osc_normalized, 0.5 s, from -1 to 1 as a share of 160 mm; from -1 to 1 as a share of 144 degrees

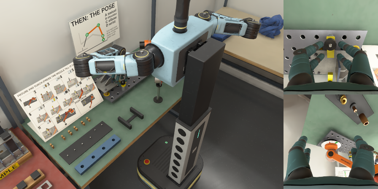R 252 -419 1041, 41 29 -87, -58 81 0, 112, tips 19 -66 131, 19 66 131, -19 66 131, -19 -66 131. L 367 118 957, 0 0 -100, -1 100 0, 35, tips 19 26 131, 19 -26 131, -19 -25 131, -19 25 131. Base. Camera -520 880 1987, 48 -52 -70, -74 -68 -1

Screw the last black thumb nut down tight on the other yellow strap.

[0.000, 0.000, 0.000, 0.000, 0.000, 0.000, -1.00, 0.000, 0.000, 0.000, 0.000, 0.000, 0.000, 0.000, 0.000, 0.000, 0.000, 0.000, 0.000, -0.074, 0.085, -0.004, 0.001, 0.001, 0.423, 0.38, 0.000, 0.000, 0.000, 0.000, 0.000, 0.000, 0.000, 0.000, 0.000, 0.000, 0.000, 0.000, 0.000, 0.000, 0.000]
